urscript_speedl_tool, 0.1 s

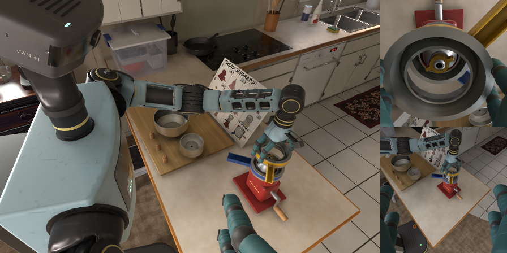R 98 203 72, 23 53 82, 97 -4 -25, 112, tips 19 -66 131, 19 66 131, -19 66 131, -19 -66 131. L 281 608 515, -2 100 -1, -92 -2 -40, 112, tips 19 57 132, 19 -72 128, -19 -71 128, -19 59 132. Base. Camera 864, 0 69 72, 100 0 0

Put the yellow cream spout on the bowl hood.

speedl(in_tool([0.000, 0.000, 0.000, 0.00, 0.00, 0.00]), a=5) # right
rq_move(0) # right
set_thumb([0.000, 0.000, 0.000]) # right
set_index([0.000, 0.000, 0.000]) # right
set_middle([0.000, 0.000, 0.000]) # right
set_ring([0.000, 0.000, 0.000]) # right
speedl(in_tool([-0.003, 0.000, 0.079, 0.00, 0.00, 0.00]), a=5) # left
rq_move(30) # left
set_thumb([0.000, 0.000, 0.000]) # left
set_index([0.000, 0.000, 0.000]) # left
set_middle([0.000, 0.000, 0.000]) # left
set_ring([0.000, 0.000, 0.000]) # left
set_base([0.000, 0.000, 0.00])
